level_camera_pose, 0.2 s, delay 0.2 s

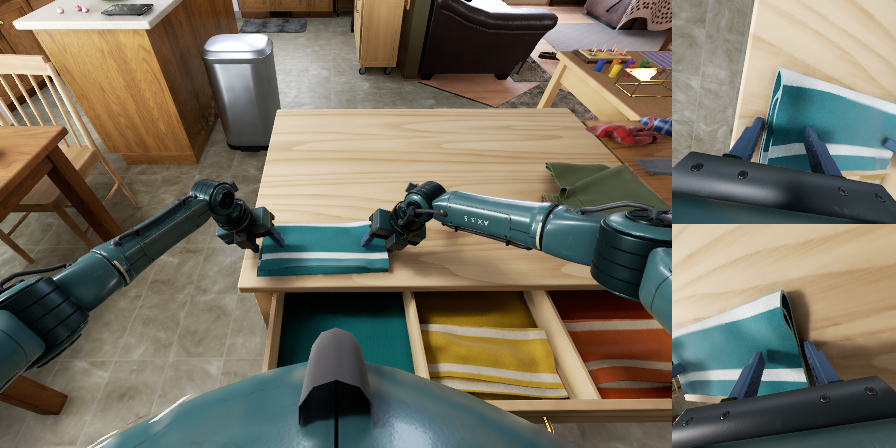R 100 596 473, -30 92 26, 95 31 1, 56. L -161 597 472, 30 93 21, 95 -31 1, 56. Base. Head 0 48. Camera 1421, 0 74 67, 100 0 0
R525649368470592526595531501056 L460649368530593521595469501056 B500500500 E500500

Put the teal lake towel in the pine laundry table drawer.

R524650368470592526595531501056 L460650368530593521595469501056
